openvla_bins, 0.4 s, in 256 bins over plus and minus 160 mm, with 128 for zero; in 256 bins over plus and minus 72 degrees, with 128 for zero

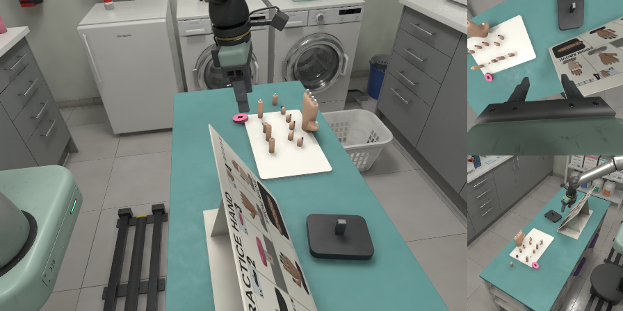R 24 -123 650, 19 74 64, -12 66 -74, 66. Base. Camera 623, -5 -77 -64

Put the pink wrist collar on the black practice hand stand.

138 120 203 130 134 129 153 128 128 128
